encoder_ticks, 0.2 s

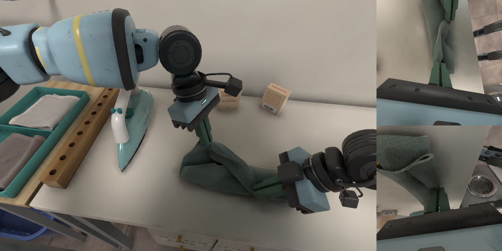R joints 134 55 -122 130 -81 37 -26, 388 -128 868, 0 56 -83, -100 0 0, 5. L joints 125 24 -94 98 109 -73 -46, 465 10 938, -15 -31 -94, -89 46 0, 3. Torso joints 382. Base. Head 9 49. Camera 201 12 1281, 65 10 -75, 15 -99 0
3571,2674,656,3523,1126,2469,1751,5,3471,2321,976,3167,3292,1218,1530,3,382,0,0,2048,2147,2601

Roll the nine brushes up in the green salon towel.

3570,2673,654,3523,1125,2468,1751,6,3485,2355,973,3232,3278,1240,1628,1,382,0,0,2048,2149,2601
